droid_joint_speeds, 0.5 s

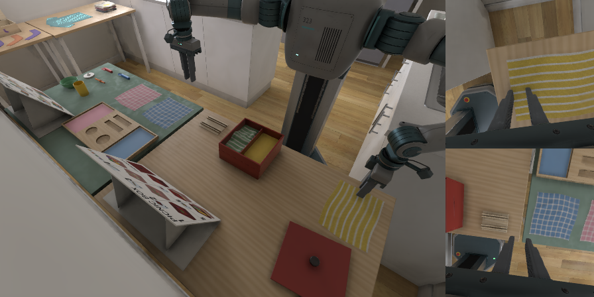R joints 86 77 -74 128 -84 100 -129, 433 -416 230, 0 0 -100, -1 -100 0, 25. L joints 94 72 -124 130 -109 67 -29, 406 382 24, 0 0 -100, 100 -2 0, 28. Torso joints 676. Base. Camera 1027 232 722, -52 -42 -75, -60 80 -3

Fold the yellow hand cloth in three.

[0.00, 0.00, 0.00, 0.00, 0.00, 0.00, 0.00, 0.80, -0.03, -0.01, 0.00, -0.01, -0.02, -0.02, 0.01, 0.70, 0.000, 0.000, 0.000, 0.000]
